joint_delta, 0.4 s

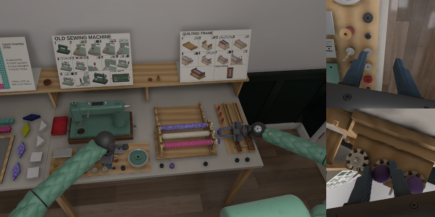R joints 62 61 -81 108 -51 26 77, 749 -177 92, 28 87 -41, -83 0 -56, 29. L joints 79 82 -84 126 -94 87 -56, 576 455 166, 0 0 -100, -98 17 0, 44. Torso joints 632. Base. Camera -58 310 1391, 61 -10 -78, -11 -99 4

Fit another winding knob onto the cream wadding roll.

R511493486504483488520471 B500500500
